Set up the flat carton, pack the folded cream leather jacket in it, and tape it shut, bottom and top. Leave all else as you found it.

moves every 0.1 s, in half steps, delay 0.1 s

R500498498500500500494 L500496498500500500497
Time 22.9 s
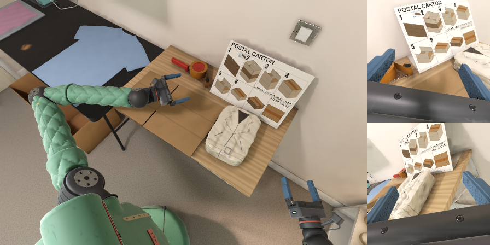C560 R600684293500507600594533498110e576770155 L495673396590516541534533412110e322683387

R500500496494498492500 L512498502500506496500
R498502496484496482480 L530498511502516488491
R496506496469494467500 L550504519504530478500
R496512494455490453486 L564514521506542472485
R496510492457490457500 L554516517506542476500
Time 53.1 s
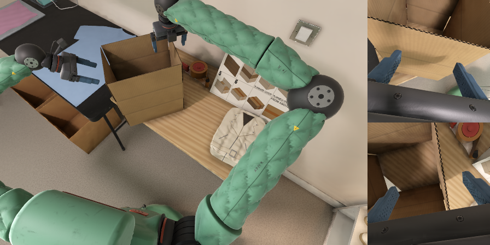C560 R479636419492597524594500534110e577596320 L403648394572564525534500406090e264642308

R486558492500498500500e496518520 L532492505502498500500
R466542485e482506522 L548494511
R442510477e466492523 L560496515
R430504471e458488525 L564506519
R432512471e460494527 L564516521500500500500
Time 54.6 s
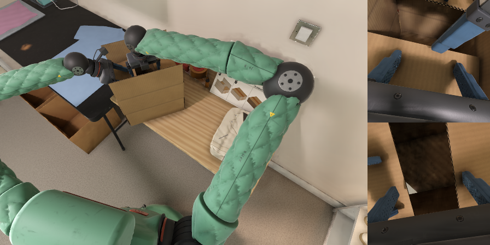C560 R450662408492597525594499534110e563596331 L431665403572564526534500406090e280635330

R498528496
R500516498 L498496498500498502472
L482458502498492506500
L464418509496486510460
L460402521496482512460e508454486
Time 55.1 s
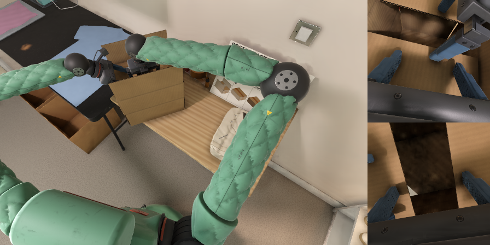C560 R448668408492597524594499534110e563598333 L429664404570565528537500407079e280633329

R502500496 L463404535496476510461e516448490
L469414553498464506500e524446496
L473424572500454502481e532442503
L475430584500448500500e542438507
L475444586500452502500e546448515
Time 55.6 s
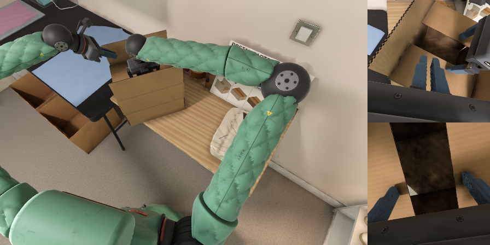C560 R449668407491597524594500534110e563598333 L419640417556570543562500421000e284618325

L472462594502468502500e540474527
L468482599502486500500e533498537
L473516576502496500500
L481540546
L490558516
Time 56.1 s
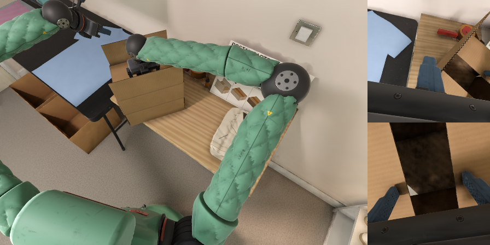C560 R448668408491597524594500534110e563598333 L411635442544571555579500438000e291614330

L496564498
L500540492
hold
hold
hold
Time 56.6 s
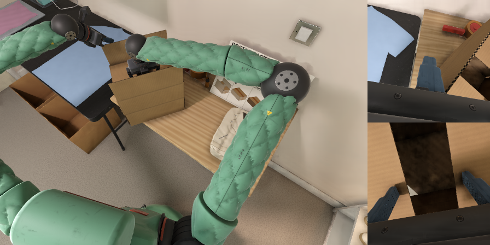C560 R448668408491597524594500534110e563598332 L409646443544571556579500438000e289618331

hold
hold
hold
L504496498
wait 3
L508492480e504494502
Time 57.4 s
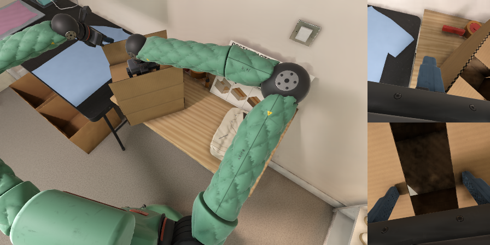C560 R449668408491597524594500534110e563598332 L410645443544571556579500438000e289617331

L515488460e502490496
L521488446500508500500e496502496
L525498440500518500500e490516500
L527506438500528500500e488524504
L527516440498532500500
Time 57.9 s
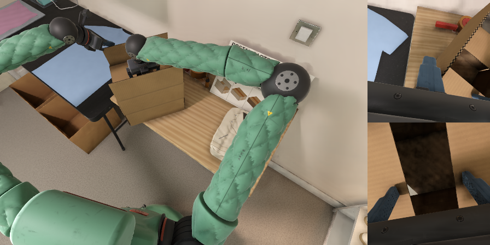C560 R449668407491597524594500534110e563598332 L414644433547570553575500434000e287617328

L525528442498534500500
L525536448500536500500
L523546452500536500500
L521556458498536502500
L517562468498532502500e498546522
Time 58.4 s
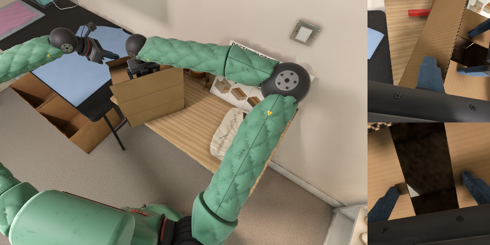C560 R448668407491597524594500535110e563598333 L420651419561570536551500414000e282626328

R504490498500500500482 L512562478498524500500e498540518
R508452492e496488492 L506552486500512500500
R510410484500500500464e498472478 L504540492500504502500
R512388478502500500500 L502522494
R514396472502500500468 L502510496
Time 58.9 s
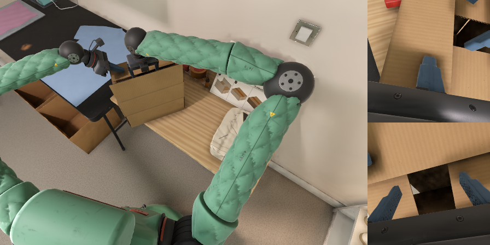C560 R449659406491597524594500534089e564594329 L422665414567570525535500406000e280634330

R521402462506500502500
R527410452510500504484e529476454 L502506500
R529426440514500504500
R531444429518500506500
R533472419526500508500
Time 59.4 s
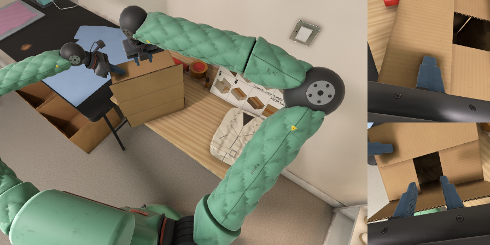C560 R455634395489594531594500534040e571586315 L422666413567570524534500406000e280635331

R535498417530500511500
R525526438522500508500e555518455
R515548464514500506500e532520483
R502564492e514522510
R498566506e502522526
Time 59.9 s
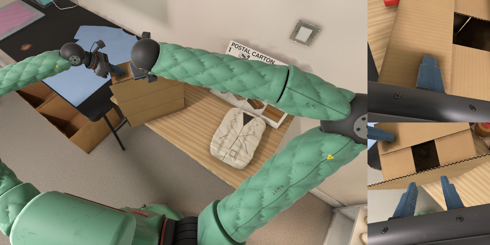C560 R462636378482584550594500534040e587589300 L422666413567570525534500406000e280635331

R498540506500500500500e498514522
R500510498
hold
hold
hold
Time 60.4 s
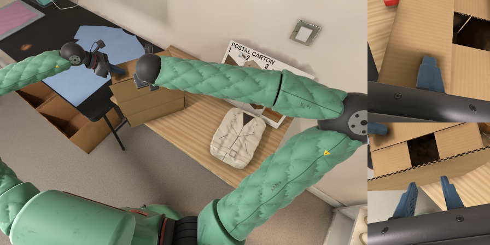C560 R461646379481584551594500534040e588591302 L422666413567570524534500406000e280635331

hold
R502498500
R502498500
R502498500
hold
hold
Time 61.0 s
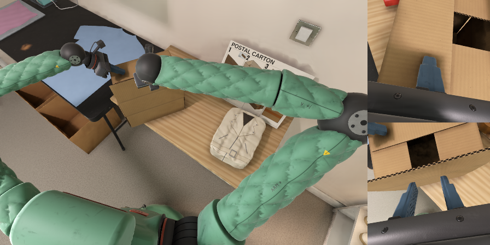C560 R462646380481584551594500534040e588591302 L422666413567570524534500406000e280635331

R504496514500494500500
R503494532500492500500
R493500546500494500500
R481504554e471504542
R477514556
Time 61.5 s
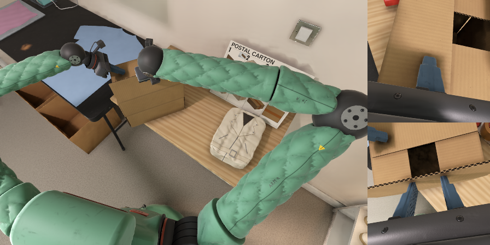C560 R460646388479584550592500538040e587593306 L422666414567570525534500406000e280635331

R477520552
R481532550
R483542548
R487550542e473516544
R489552534
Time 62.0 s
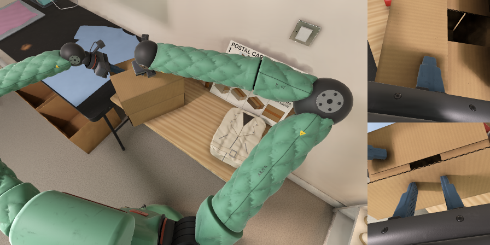C560 R454653401479584550592500539041e579595316 L422666413567570525535500406000e280635331

R494552522
R498552514
R502544506
R502534500 L502500500500500500514
R504522498 L504498496500500500509
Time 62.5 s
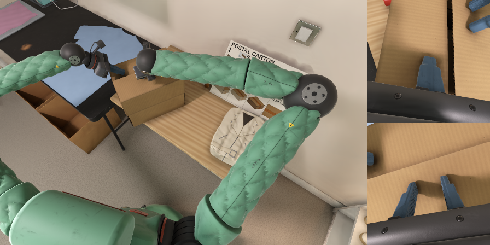C560 R452665406479584550592501538041e576599323 L422667413567570524534500406000e280635331

R504512496 L506496492500500502531
L508496484
R504502498 L510498476500500500540
L513500470500500500531
L515500466500500500537
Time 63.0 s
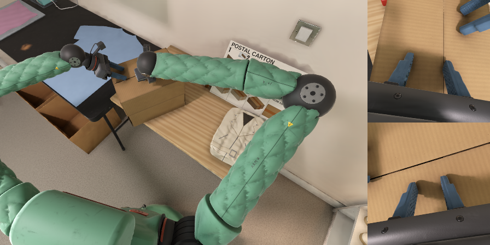C560 R452667406479584550592500539041e576600324 L424666410567570524534500406061e280635330

L517500466
L514500472
L510506480
L506510490
L504510496
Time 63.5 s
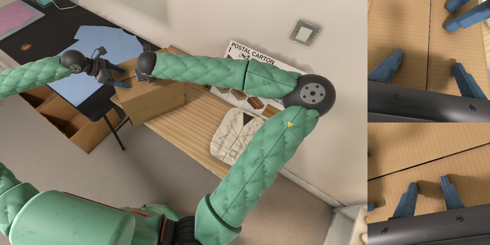C560 R452667406479584550592500539040e576600324 L426666403567570525534501406089e280634329

hold
R502502500
hold
R504496504e494498504
R516464522
R527432544500500500503
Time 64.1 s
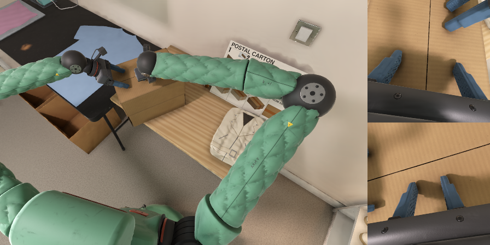C560 R453667407479584550592500539040e576599324 L426667403567570525534500406089e279634329

R541434561492494494500
R553456573480486486508
R561482585472480478500
R566498593466476473504e447528563
R570502595464474471500e431526569
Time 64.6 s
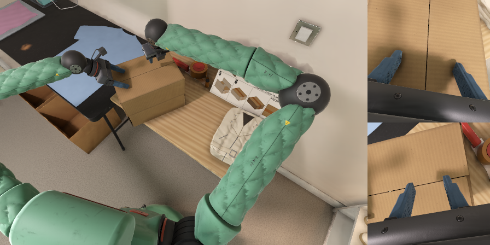C560 R466655427486593533587496549052e571604331 L426667403567570524534500406089e279634329

R570504593464474471505
R568512589465474469500 L502506498
R565524583466476471500
R555540575470480473500
R547556565476484480500
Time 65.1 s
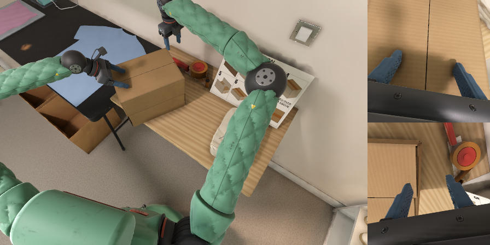C560 R484660453507600499571496570057e549612349 L426667403567570524534500406089e279634329

R535574555484488484500
R529590549490490488503e437564553
R519604540490492490500
R515614536490494490500
R513620536492492490500
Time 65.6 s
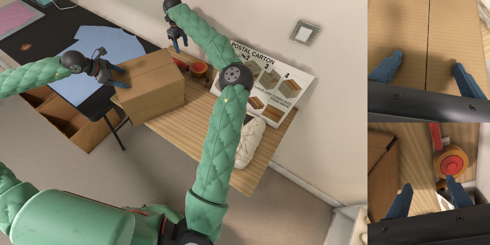C560 R491680466518597486564499577060e538624359 L426667403567570524534500406089e279634329

R511606532494492492500
R508568518496496494500
R504520502
hold
hold
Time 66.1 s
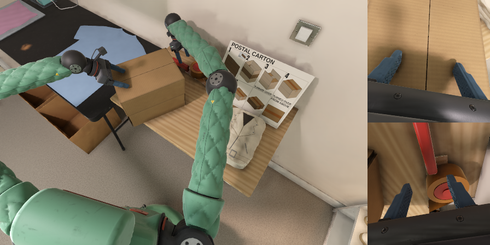C560 R493703473525595481560500580060e530638366 L426667403567570524534500406089e279634329

hold
hold
R508540506500500500497
R512576512500500500491
R510586508
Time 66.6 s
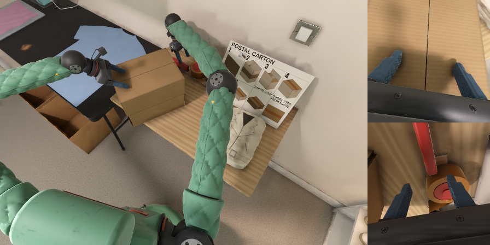C560 R493705473525595482560500580060e530640366 L426667403567570524534500406089e279634329

R504570502500500500489e476548514
R502546496
R500524496502500500495
R502510496
R502506498
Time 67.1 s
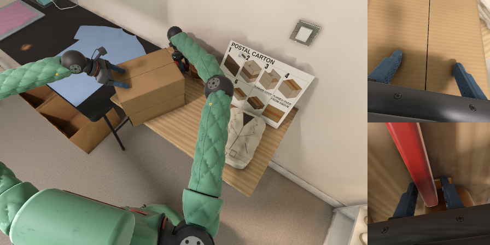C560 R494723475525595482560500580040e530648368 L426667403567570524534500406089e279634329

R500504498
hold
R502498496500500500460
hold
hold
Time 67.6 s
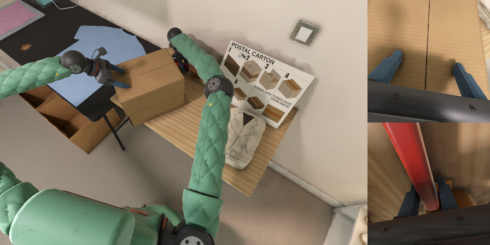C560 R494724474525595482560500580022e530648369 L426667403567570524534500406089e279634329

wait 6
R502496496
hold
hold
hold
R492458492
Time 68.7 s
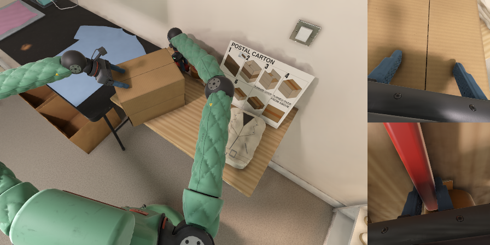C560 R494724474525595481560500580022e530648368 L426667403567570524534500406089e279634329

R484420488502500502500
R480394490508500504500
R482388492514502508500
R486380496526506516500
R490372498534508525500
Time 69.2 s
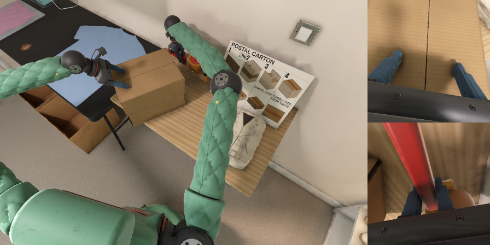C560 R489701473518598490561497579022e534637365 L426667403567570524534500406089e279634329

R496372492538508527500e567446457
R498370488540508529500e571448453
R500376480538508527500e573460449
R504378476540508527500e577466445
R509386470540508527500e579476443
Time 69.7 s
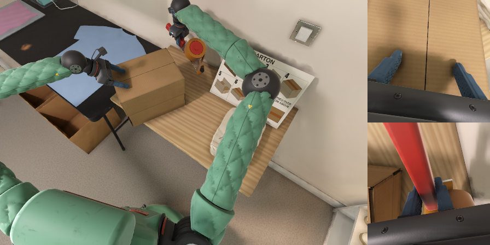C560 R488668470493596526569487571022e558620350 L426667403567570524534500406089e279634329

R513392464540508529500e583484439
R515406458538506529500e581494439
R517414454540508529500
R513422450540508529500
R507432450540508527500
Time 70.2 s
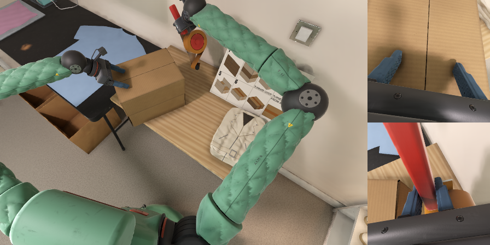C560 R491642460472575560579482559022e583614329 L426667403567570524534500406089e279634329

R503450448540508527500
R503468444538508527500
R503484444538508527500
R503490446536506525500
R501494462522502516500e528536484
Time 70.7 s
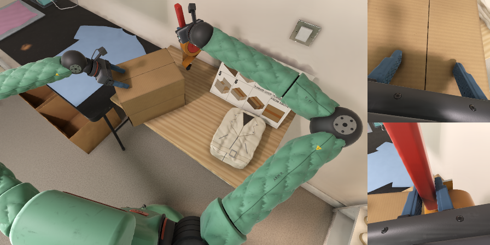C560 R491633445462538584587485546022e601619312 L426667403567570524534500406089e279634329

R500498484508500506500e506512498
hold
hold
R480496488
R462496477
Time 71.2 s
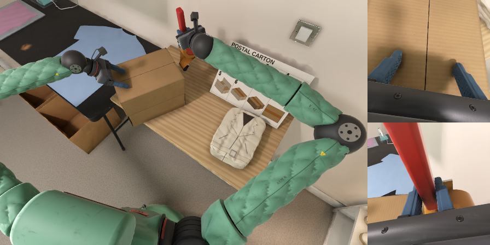C560 R491633442461531587588487545022e606624309 L426667403567570524534500406089e279634329

R464496479
R478496486
R484496490
R486496490e488496514
R488496492500500502500e490496512
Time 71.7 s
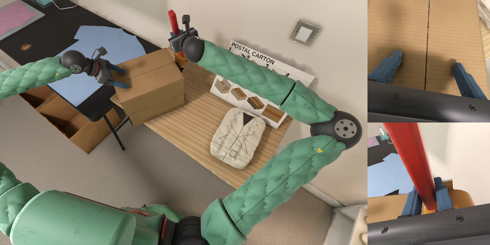C560 R484633438462531587588485544022e604623312 L426667403567570524534500406089e279634329

hold
hold
hold
R482482488502498498500
R466470481506498488500
R460466479508500484500
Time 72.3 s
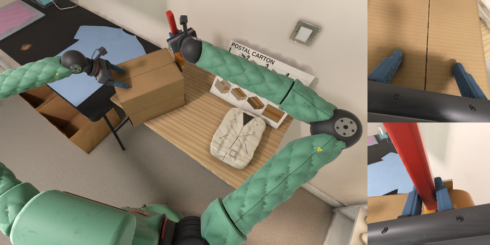C560 R482632437463530588588481544022e602621312 L426667403567570524534500406089e279634329

R462468479508500486500e472472516
R464472479508498486500e472470512
R462474477508498486500
R460476477508498484500
R460480477506498486500
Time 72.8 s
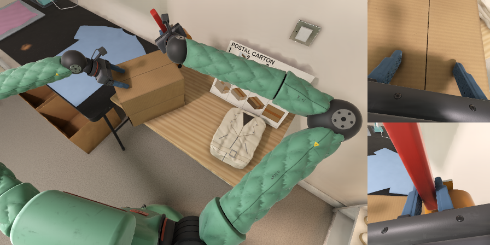C560 R473625433469528591582459540022e595611314 L426667403567570524534500406089e279634329

R466482481502498496500
R470484483e480488514
R462490479e476488518
R450498473e472490524
R448500471e468490525
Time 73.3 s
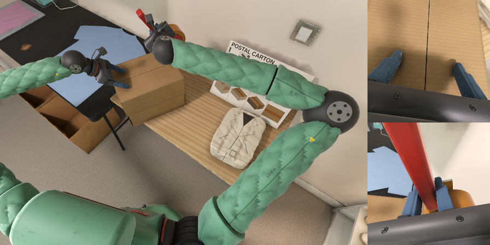C560 R463621428470527592578452539022e589605316 L426667403567570524534500406089e279634329

R446500471500500502500e466490527
R450500473e466492527
R448500473e464490527
R450498473e464490525
R450498473e464492525
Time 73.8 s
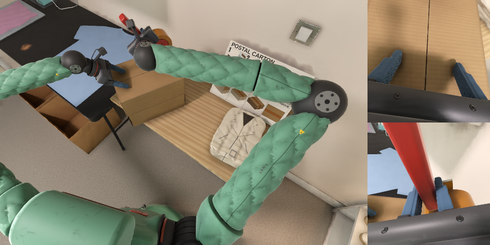C560 R449621421471527592578452539022e581600320 L426667403567570524534500406089e279634329

R472498482e478498518
R492500492
hold
hold
L508482516500512500486
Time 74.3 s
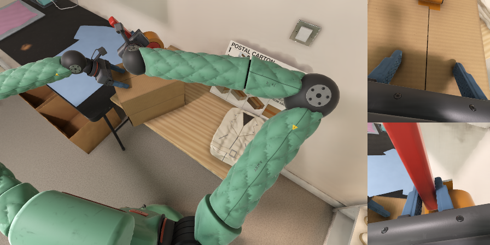C560 R442621417470527592579452539022e576597322 L426667403567570524534500406089e279634329

L515460536500528500460
L523466556500544496460e549528567
R500500496 L525484568500556494460e563546583
R478500486500500498500 L525496576500562492460e578556595
R452502475502500496500 L523498574500560492460e588550594
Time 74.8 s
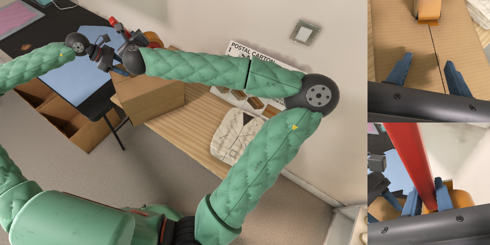C560 R442621417470527592578452539022e576597322 L430661415573568502504499400049e288640341

R439502465502500496500 L519502566500556492460
R441502465502500496500e446484527 L515512552500546494473
R441502465502500498500e444484525 L511526530500526498500
R441502465502500498500e442486525 L508534510500508500500
R441504465502500496500e442488525 L502522498
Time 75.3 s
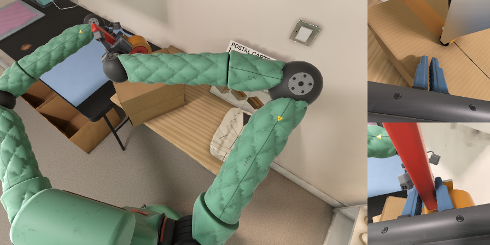C560 R427622410472526592576447538022e563590326 L434665431570564469460500408000e307649359

R441504467502500496500e442488525
R446504471502500496500e444490523
R448506473502500494500e444490519
R448506473502498494500e444490517
R450506473502500496500e444492517
